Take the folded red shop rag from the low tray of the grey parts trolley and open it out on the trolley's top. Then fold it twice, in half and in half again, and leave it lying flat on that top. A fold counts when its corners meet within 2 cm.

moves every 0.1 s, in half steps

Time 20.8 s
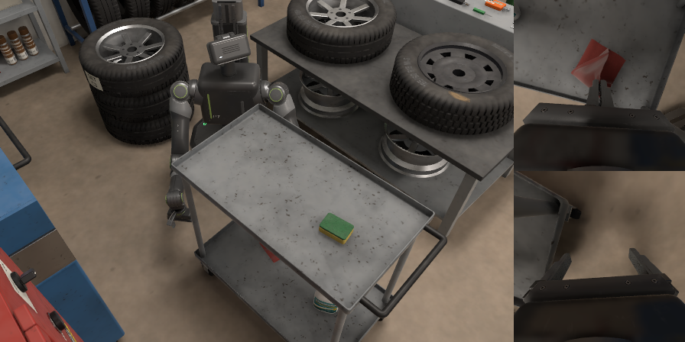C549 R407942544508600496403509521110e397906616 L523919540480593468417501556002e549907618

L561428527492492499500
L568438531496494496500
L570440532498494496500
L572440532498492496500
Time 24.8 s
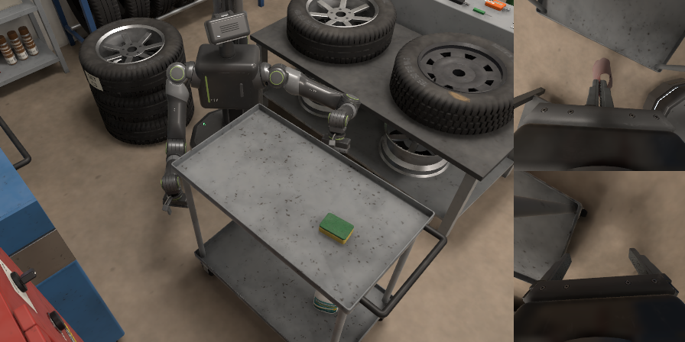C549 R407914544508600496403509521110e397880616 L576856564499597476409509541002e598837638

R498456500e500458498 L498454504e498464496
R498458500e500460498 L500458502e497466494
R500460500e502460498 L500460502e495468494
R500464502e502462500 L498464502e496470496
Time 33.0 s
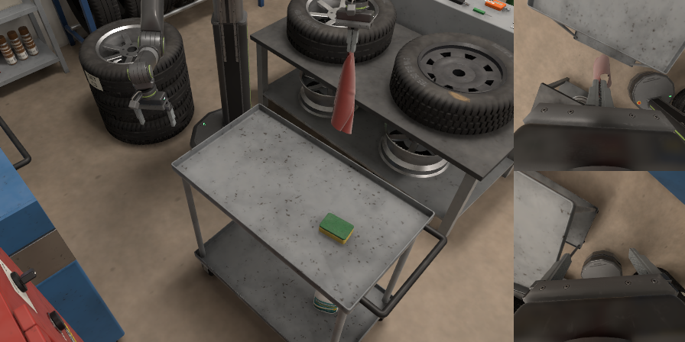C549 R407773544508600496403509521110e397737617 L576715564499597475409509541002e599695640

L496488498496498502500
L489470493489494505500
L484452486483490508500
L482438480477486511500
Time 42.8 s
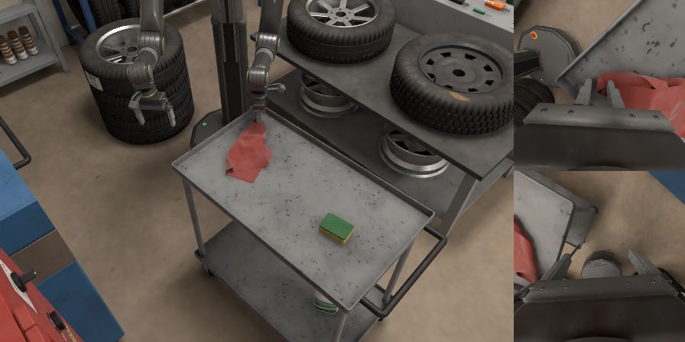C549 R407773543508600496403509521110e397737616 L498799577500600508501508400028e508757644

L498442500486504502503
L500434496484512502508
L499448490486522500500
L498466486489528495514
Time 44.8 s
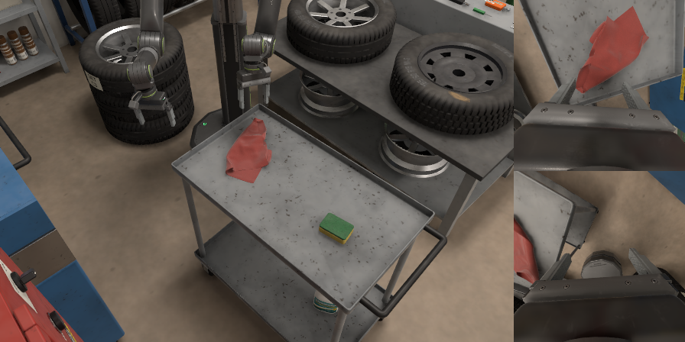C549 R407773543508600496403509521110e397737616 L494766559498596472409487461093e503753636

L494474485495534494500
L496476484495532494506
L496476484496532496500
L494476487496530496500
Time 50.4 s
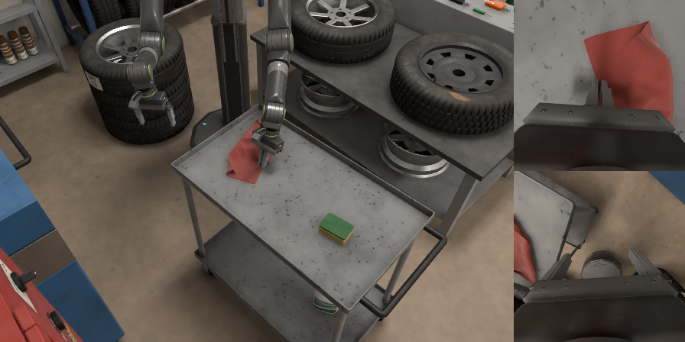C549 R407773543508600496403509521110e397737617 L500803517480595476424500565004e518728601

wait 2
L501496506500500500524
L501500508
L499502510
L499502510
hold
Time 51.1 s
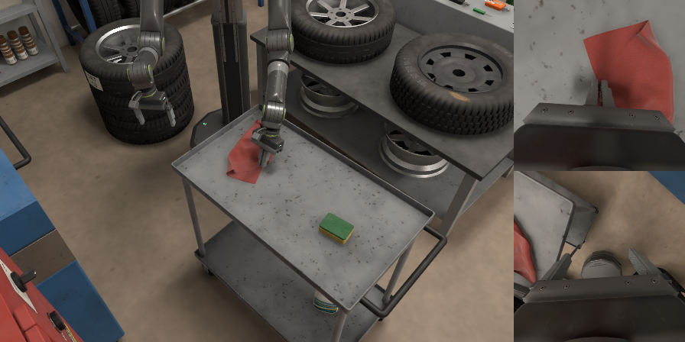C549 R407773544508600496403509521110e397737617 L500803518480595476424500565011e518729601

hold
hold
hold
L501500508
L501492508
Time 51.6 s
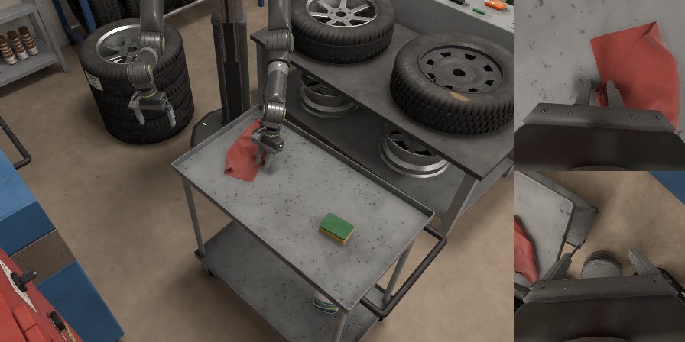C549 R407773543508600496403509521110e397737617 L500803518480595476424500565028e518729601

L501480506502500498503
L500464504
L498454504500500500512
L499450506
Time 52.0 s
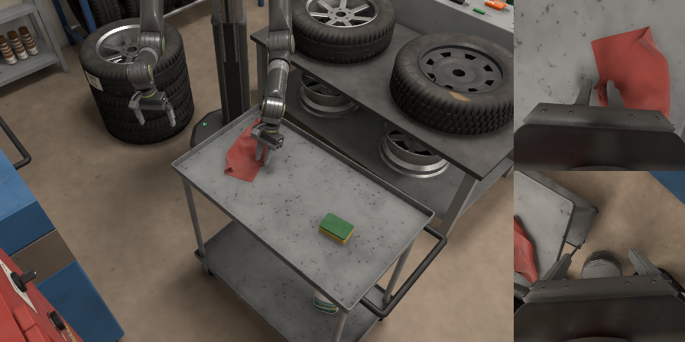C549 R407773543508600496403509521110e397737617 L500798518481595477424500565028e519731603

L498450504
L500468502
L500488502
hold
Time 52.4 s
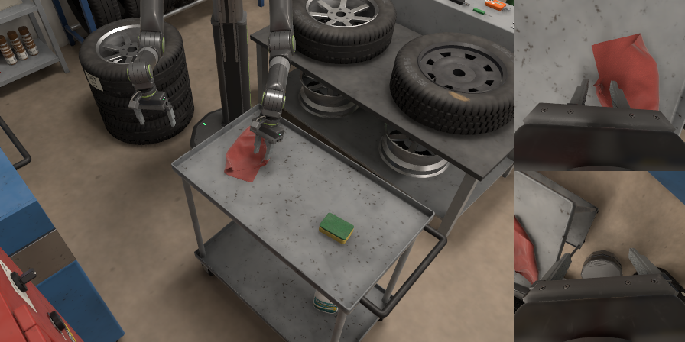C549 R407773544508600496403509521110e397737617 L500790518481595477424500565040e520732604

hold
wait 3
L501496506
hold
L500498504
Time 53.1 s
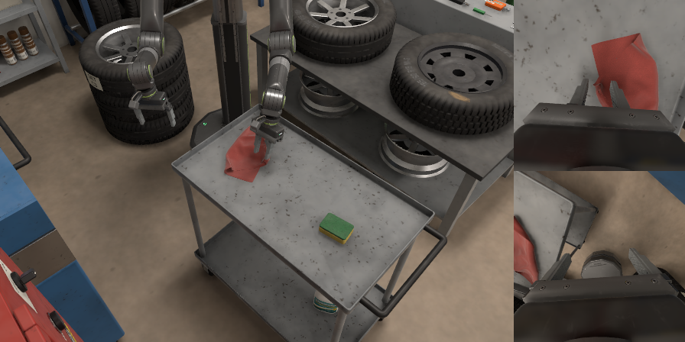C549 R407773543508600496403509521110e397737617 L500790518480595477424500565040e520732604

hold
hold
L492500505498492500496
L485502506498484500490
L479506508500476500500
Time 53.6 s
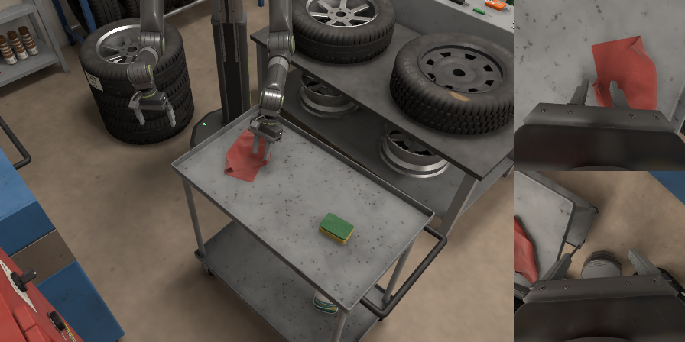C549 R407773543508600496403509521110e397737617 L499791519482595475420501560040e519734606

L477508509500472502484
L477518509498472502500
L479528506498476500500
L487538506500484500500
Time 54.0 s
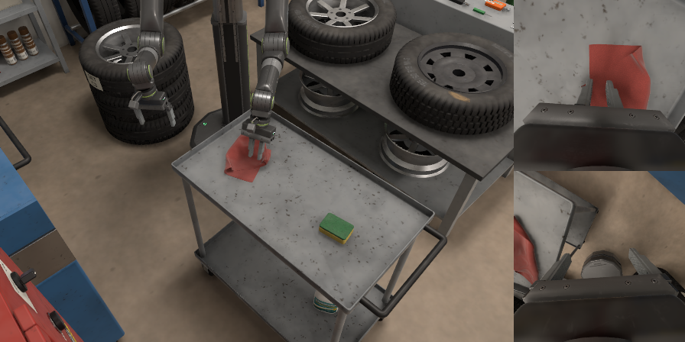C549 R407773543508600496403509521110e397737617 L494794520486595472410500544024e514736608

L494538505
L500522504
L500504504
hold
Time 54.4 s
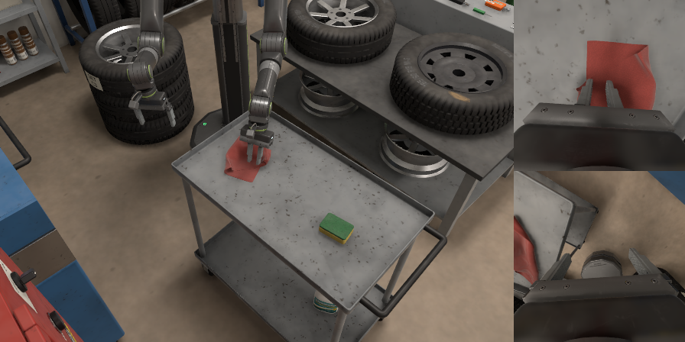C549 R407773543508600496403509521110e397737617 L493801520487595471408500540024e513735607

hold
L500500504
L502512504
L502520502502500498500
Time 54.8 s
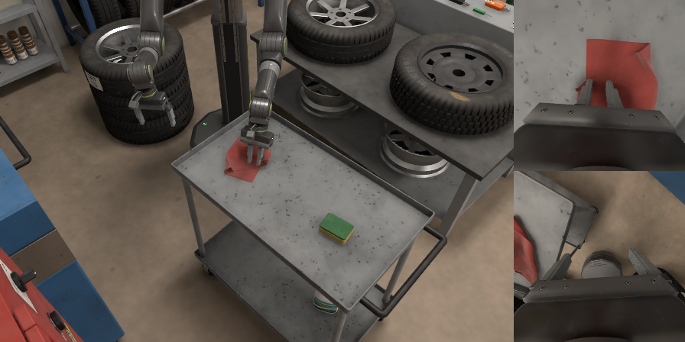C549 R407773543508600496403509521110e397737617 L493802520487595471408500540024e513735607

L502516502
L501510506500498500495
L501508506
L501506506502500502490
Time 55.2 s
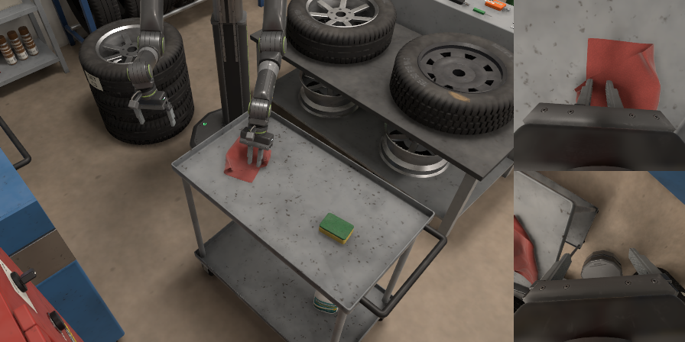C549 R407773544508600496403509521110e397737617 L493803519488595471408501539024e512734606

hold
L501504508500500500490
L501504508500500500497
L499504506502500502494
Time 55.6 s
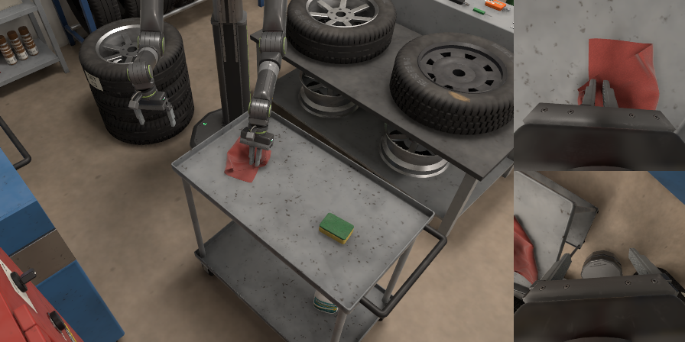C549 R407773543508600496403509521110e397737616 L493803519489595471408501540012e512734606

L499504508
L501504508502500500497
hold
hold
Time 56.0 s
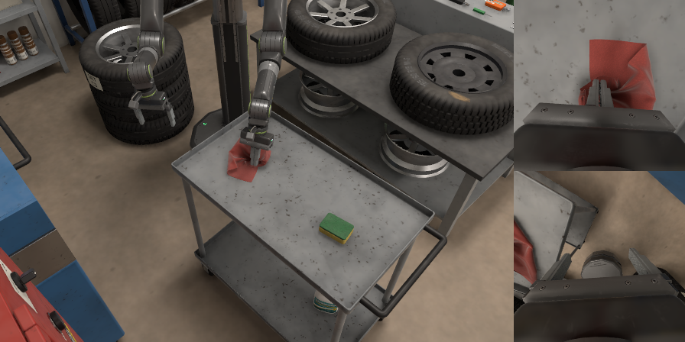C549 R407773544508600496403509521110e397737617 L493803519488595471408501540002e512733606

hold
L501504508
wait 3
L493484509500498502500
L483462510
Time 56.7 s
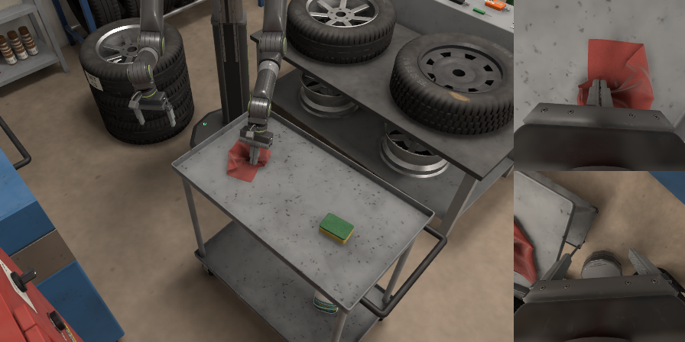C549 R407773543508600496403509521110e397737617 L492801520488595471408500539002e512735607

L475440507498496502500
L468428506496492504500
L464426506498492504500
L460428504498492504500
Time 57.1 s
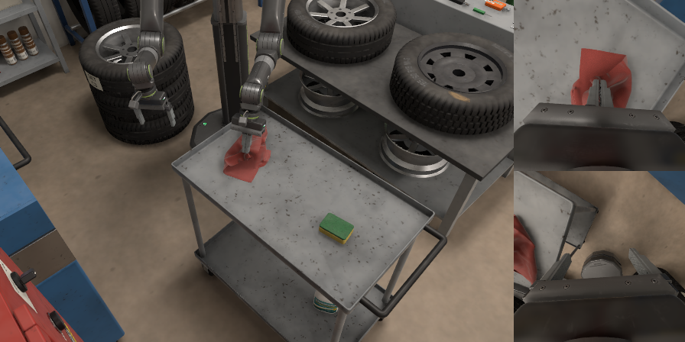C549 R407773544508600496403509521110e397737617 L485786521487594469406498534002e510737610

L452434505496490504500
L446450506497488506500
L442494506497488506500
L444536506497488506500
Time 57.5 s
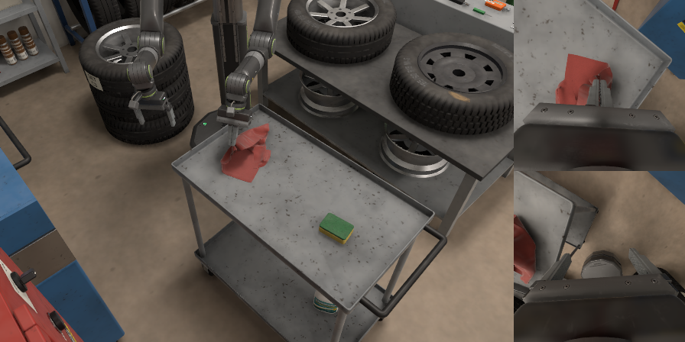C549 R407773543508600496403509521110e397737617 L474779521486593466404495527002e502736611

L453562507499490506500
L462562506498492504500
L479538506
hold
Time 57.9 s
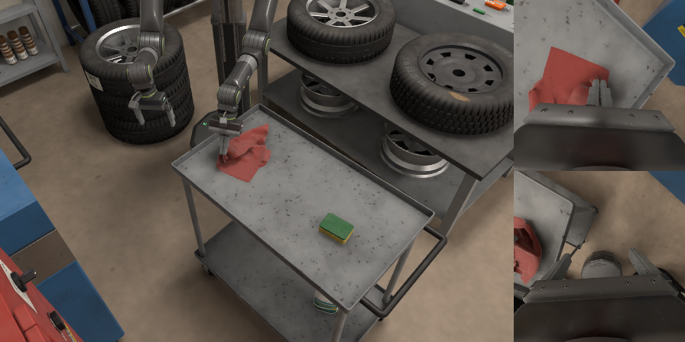C549 R407773543508600496403509521110e397737617 L466791522485592464402492521002e497736612

hold
hold
hold
hold
L502500502
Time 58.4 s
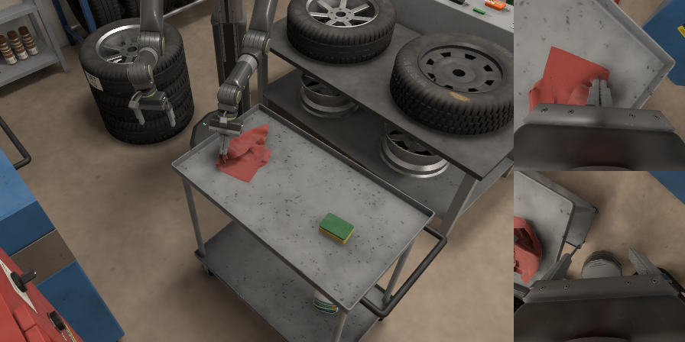C549 R407773543508600496403509521110e397737617 L466791522485592464402492521002e497736612

L502498500
hold
hold
hold
L488492501503502508500
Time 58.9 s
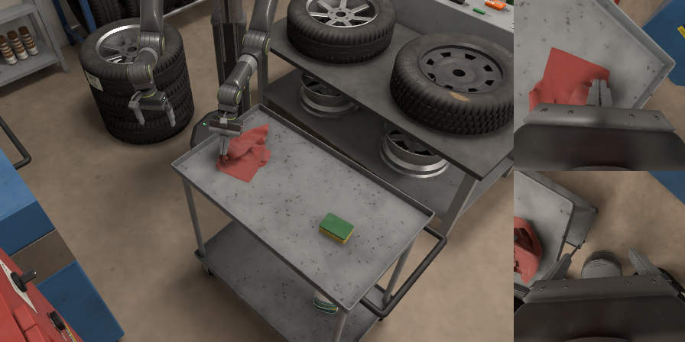C549 R407773543508600496403509521110e397737617 L466791522485592464402492521002e497736612

L472484499510506515500
L459476496514508519500
L451474495512510521500
L445486496504506514500
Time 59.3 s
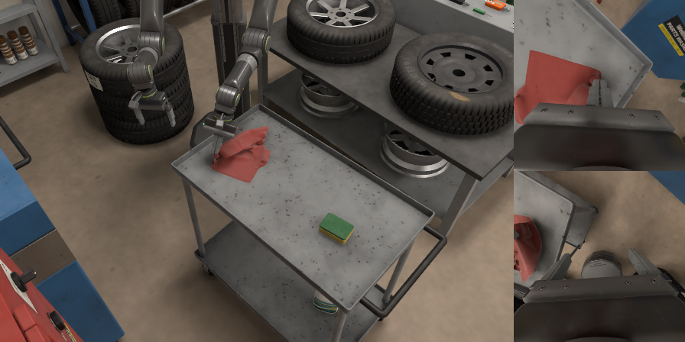C549 R407773543508600496403509521110e397737617 L457787521471592473406478525002e497729605

L445502496490502503500
L445514498481498494500
L452524499475494491500
L458526499472492497500
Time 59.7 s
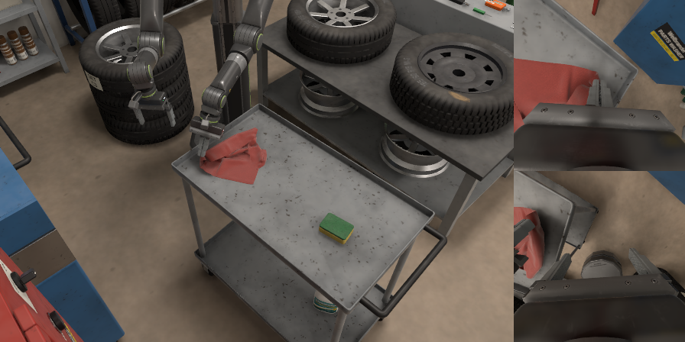C549 R407773543508600496403509521110e397737617 L445791519474589462405483526002e489726606

L464528500472490505500
L472528499475488513500
L478526500478490521500
L484524502479490525500
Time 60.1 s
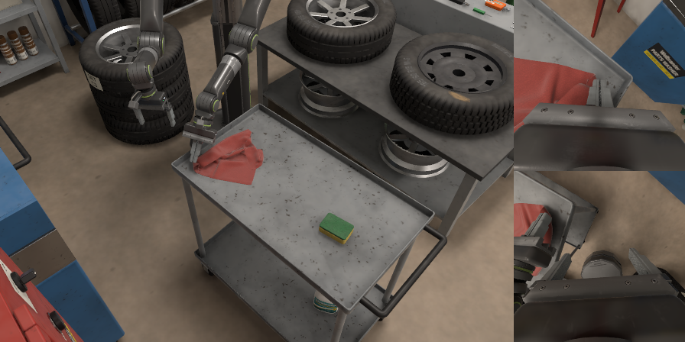C549 R407773543508600496403509521110e397737617 L437797518470577444405479522002e485729610

L486522502480490522500
L488516503484492518500
L492508505487494513500
hold
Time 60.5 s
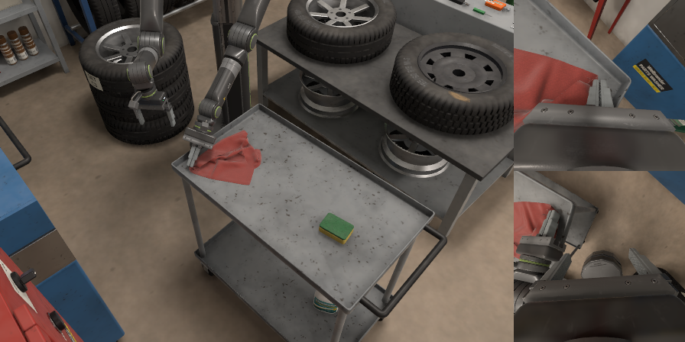C549 R407773544508600496403509521110e397737617 L434802517464565433407468519002e484726608

L503500510498500502500
hold
L505500509502500500500
hold
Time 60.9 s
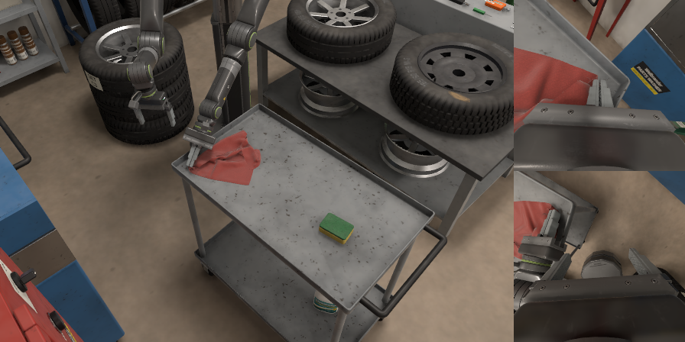C549 R407773544508600496403509521110e397737617 L434802517463563432408467520002e484725607

L503494506500500500500
hold
hold
hold
L503494508500500500500
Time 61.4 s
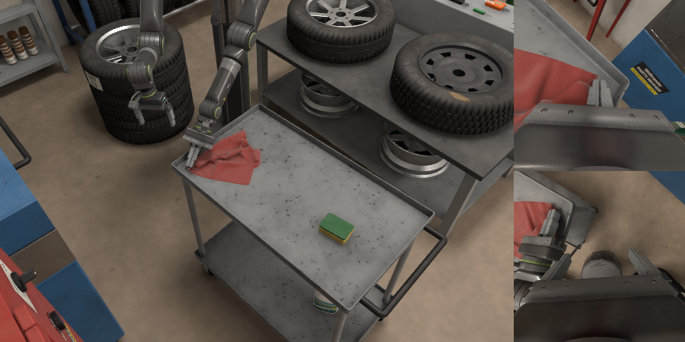C549 R407773543508600496403509521110e397737617 L434802517463563432408467520002e484725607

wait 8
L503494508500500500523
hold
hold
hold
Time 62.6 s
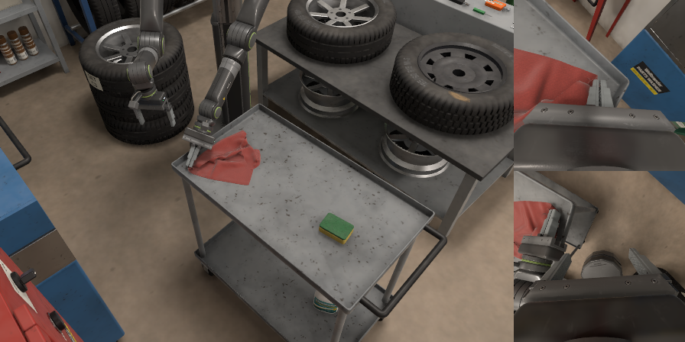C549 R407773543508600496403509521110e397737617 L433802517463563432408467520002e484725607

hold
hold
hold
hold
